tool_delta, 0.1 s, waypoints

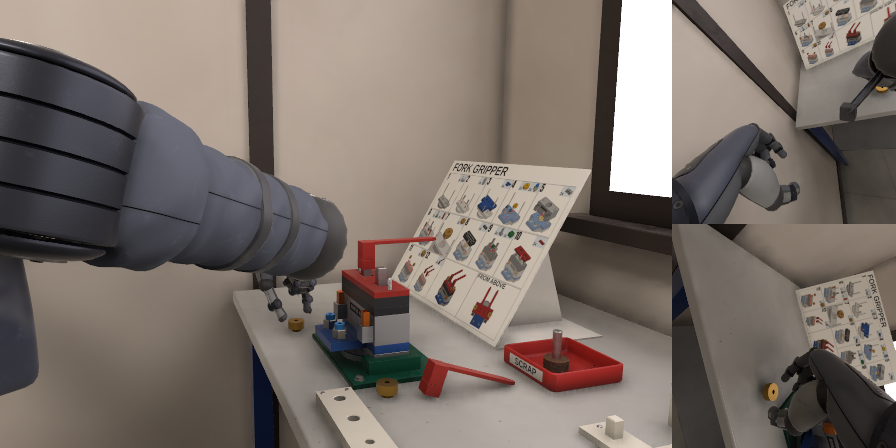R -69 272 894, 31 91 -29, 68 0 74, 25, tips 15 19 124, 15 74 125, 6 44 74, -10 41 66, -21 39 60. L -352 136 998, 0 100 0, -68 0 -74, 24, tips 15 -20 124, 15 -74 126, 6 -43 74, -10 -40 66, -22 -39 59. Base. Camera 308, 0 15 99, 100 0 0

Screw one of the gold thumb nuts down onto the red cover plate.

R502501505499499499501t500500500i500500500m500500500r500500499l500500500 L501500500500500500500t500500500i500500500m500500500r500500500l501500499 B500500500
